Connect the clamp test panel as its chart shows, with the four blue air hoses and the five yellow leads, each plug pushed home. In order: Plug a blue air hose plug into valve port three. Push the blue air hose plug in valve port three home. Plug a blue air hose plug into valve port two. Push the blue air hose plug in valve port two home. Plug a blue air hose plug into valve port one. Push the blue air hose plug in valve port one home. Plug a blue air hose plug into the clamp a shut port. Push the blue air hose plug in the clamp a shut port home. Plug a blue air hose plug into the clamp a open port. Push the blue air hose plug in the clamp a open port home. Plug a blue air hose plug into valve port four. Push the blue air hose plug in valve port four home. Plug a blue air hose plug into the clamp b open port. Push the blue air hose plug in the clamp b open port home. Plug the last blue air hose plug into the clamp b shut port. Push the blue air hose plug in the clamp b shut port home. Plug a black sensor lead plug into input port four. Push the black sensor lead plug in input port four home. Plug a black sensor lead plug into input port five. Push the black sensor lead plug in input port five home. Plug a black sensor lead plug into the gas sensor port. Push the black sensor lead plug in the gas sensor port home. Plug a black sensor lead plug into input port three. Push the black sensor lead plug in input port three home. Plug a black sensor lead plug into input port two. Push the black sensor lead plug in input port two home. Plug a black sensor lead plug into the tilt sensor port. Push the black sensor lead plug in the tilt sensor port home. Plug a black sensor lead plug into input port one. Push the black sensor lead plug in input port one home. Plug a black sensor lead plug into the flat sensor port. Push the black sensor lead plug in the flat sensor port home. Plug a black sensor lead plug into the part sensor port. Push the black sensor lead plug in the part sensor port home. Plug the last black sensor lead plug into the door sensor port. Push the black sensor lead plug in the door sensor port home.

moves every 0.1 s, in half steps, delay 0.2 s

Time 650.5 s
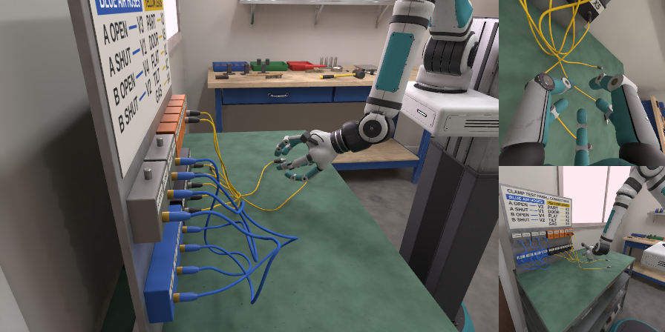C527 R529603451424553538547503588050t500467647i531490647m519527646r480527647l468490647e603474452

R467522574484530500500
R464520561486528498500
R459518555488526497500
R453514550488526497500
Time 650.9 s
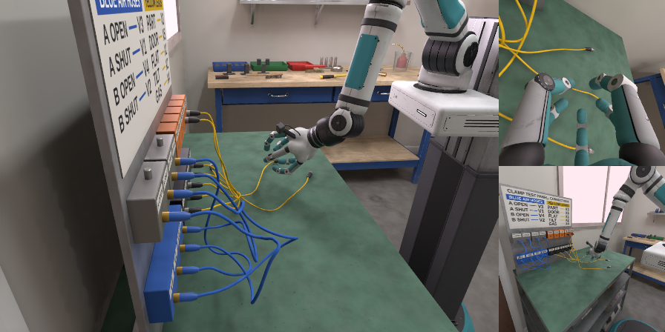C527 R522609471436560548566512574050t500467647i531490647m519527646r480527647l468490647e594477461

R445514546489524499500
R436512542490522500500
R433512537490520500500
R429510530489518499500
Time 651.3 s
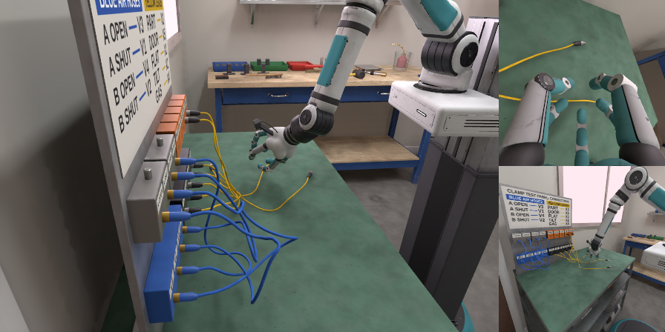C527 R511613481447565554580516558050t500467647i531490647m519527646r480527647l468490647e586481467

R429510525492516499500
R429510523492516499500
R431510519492516499500
R434508516493514501500
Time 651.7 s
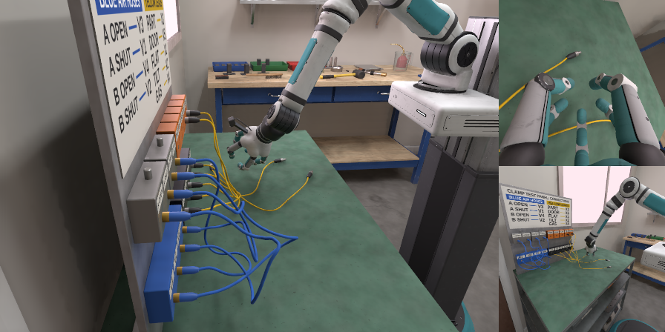C527 R496616488456570556587519545050t500467647i531490647m519527646r480527647l468490647e579488472

R443506512493512501500
R452504507494510499500
R470502503497506500500
R488500501498502501500
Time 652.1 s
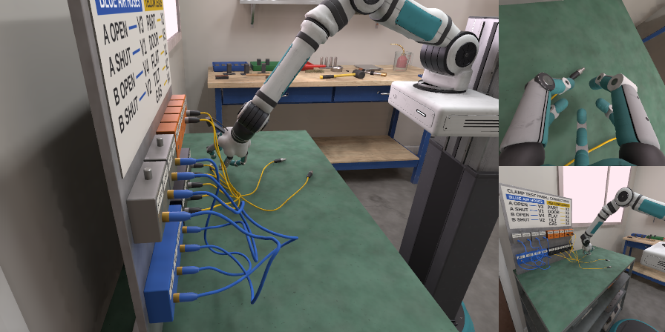C527 R481619491463573557592520533050t500467647i531490647m519527646r480527647l468490647e572498475

hold
hold
hold
hold
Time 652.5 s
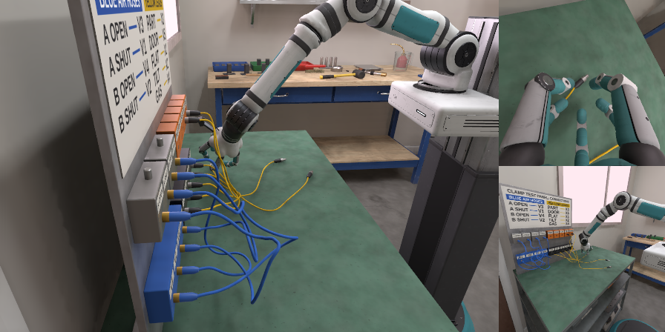C527 R477619491465574557593521530050t500467647i531490647m519527646r480527647l468490647e570502475

hold
R489506521500514500500
R475514540500528500500
R470524543500530500500
R476526537500524500500
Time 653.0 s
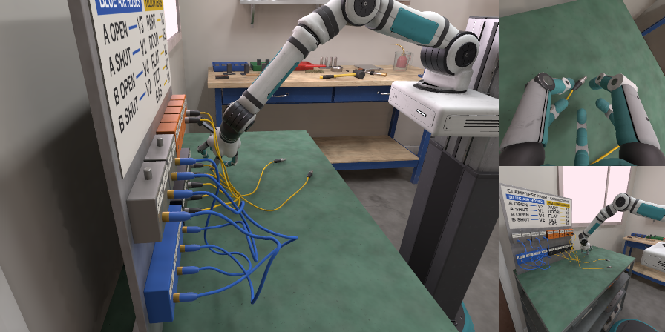C527 R475620494469574559595521524050t500467647i531490647m519527646r480527647l468490647e570504476

R487526525500514500500
R495522517
R501512507
R501504504
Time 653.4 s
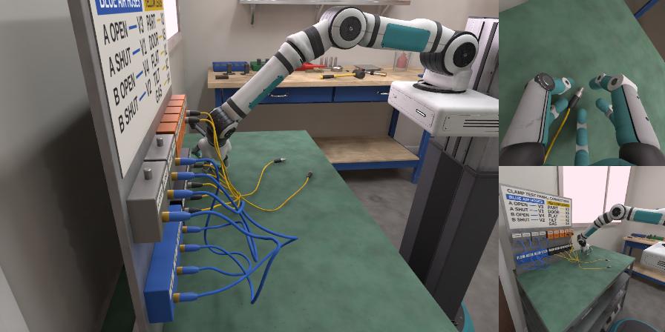C527 R471627501479574563598520509050t500467647i531490647m519527646r480527647l468490647e565518479

hold
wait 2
R503500500
R503502500
R503502500
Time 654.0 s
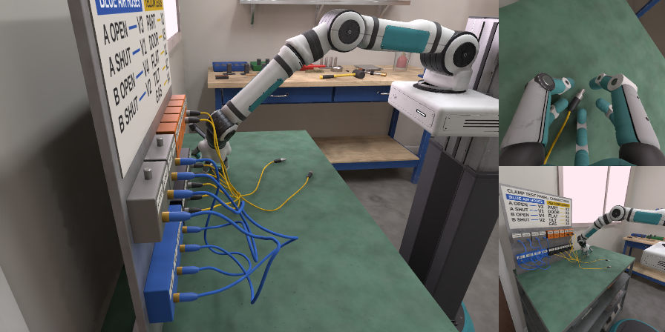C527 R471628502478574563597520510050t500467647i531490647m519527646r480527647l468490647e564520479

R501502502t500503500i498500500m499499500r501499500l502500500
R502504503t500506500i495502500m497496500r503496500l505501500
R502508503t500509500i491503500m495493500r505493500l507502500
R502510503t500511500i489503500m494491500r506491500l510504500
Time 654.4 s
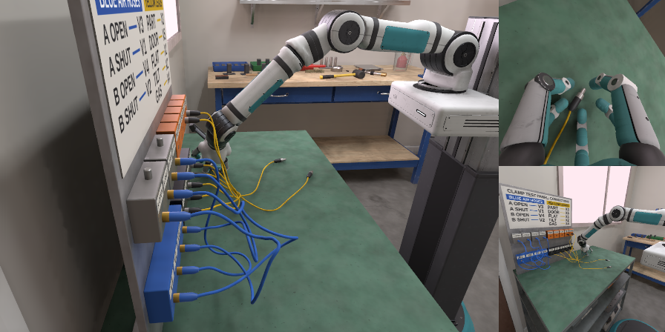C527 R471629501478574563597521510049t500468647i531490647m519527646r481527646l469490646e564520479

R502510503t500511500i488504500m493490500r506490501l510504501
Rt500512500i488504500m493490500r506490501l510504501
R501504504t500506499i494502499m493491499r500497500l509504500
R501504504t500505499i494502499m497495499r496501499l505504499
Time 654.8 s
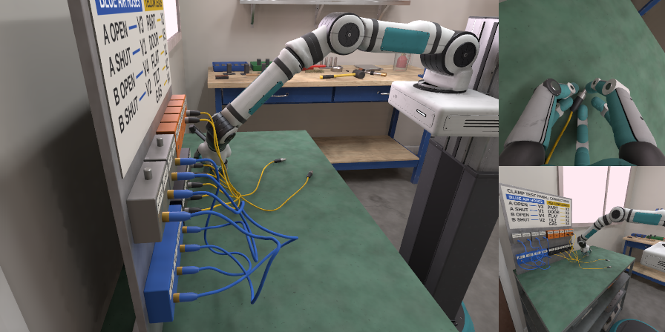C527 R471630501478574563597521510028t500480647i521493647m514519647r488519646l480492646e564522479

Rm499499499r500495498l502504498
Rt500506497i492503496m496495496r504489496l507506495
R502496503t500512493i484505489m491488490r509481490l516509489
R502480503t500517489i476507482m486481484r514475483l525512482
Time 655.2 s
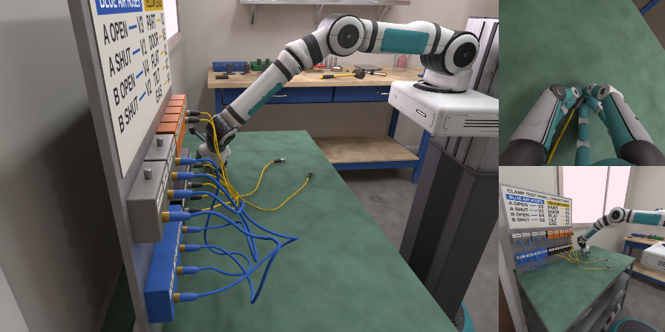C527 R470631501478574563597520510014t500487646i513496647m508511646r492517646l485492647e564523479

R504460502r512476482
R506452501r511476483
R504456502
R501474502500502500500l521513484
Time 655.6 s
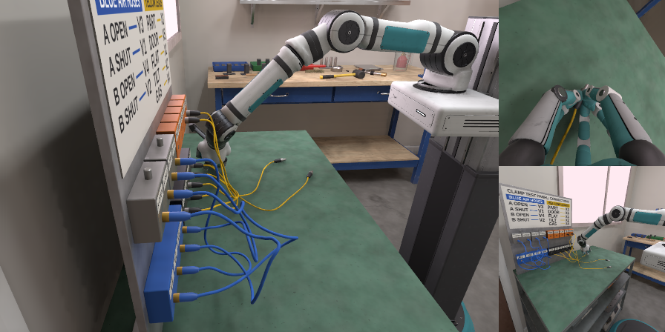C527 R471627502478574563597521510005t500492644i509498644m505507643r496514645l489492645e565519479

Ri480506485
Rr510477484
hold
Rm490485488
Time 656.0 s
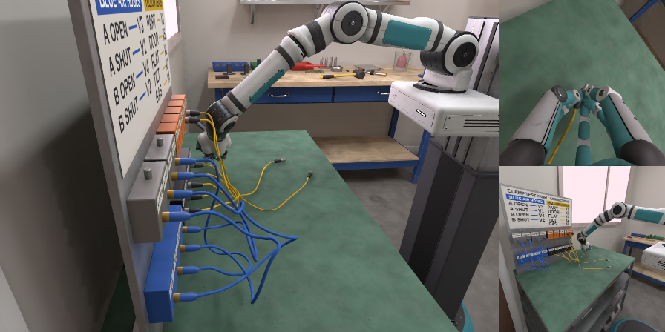C527 R471622501479574563597521509005t500492644i509498644m505507643r496514645l489492645e565515479

R504502502i480506486l520513485
R504508502
R504524502m490486488
R504536502t500512492i481506486
